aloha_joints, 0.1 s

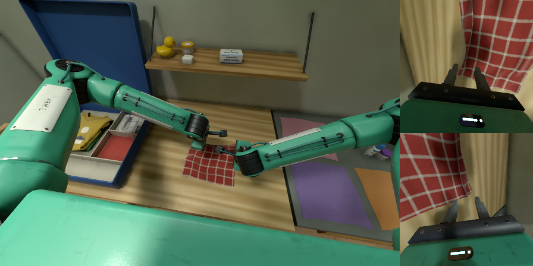R joints 88 30 -123 129 26 -78 28, 495 -99 78, 64 4 -77, 77 -2 64, 42. L joints 90 27 -114 117 54 -67 4, 521 55 82, 37 -8 -93, -92 12 -38, 41. Torso joints 643. Base. Head 9 52. Camera 130 11 647, 61 9 -79, 15 -99 0
[1.565, 0.475, -1.984, 2.048, 0.944, -1.171, 0.067, 0.38, 1.539, 0.517, -2.143, 2.247, 0.455, -1.368, 0.490, 0.38, 0.643, 0.000, 0.000, 0.000, 0.152, 0.899]

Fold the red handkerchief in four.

[1.585, 0.497, -1.975, 2.051, 1.064, -1.184, 0.016, 0.38, 1.570, 0.527, -2.099, 2.239, 0.637, -1.317, 0.433, 0.38, 0.643, 0.000, 0.000, 0.000, 0.149, 0.899]
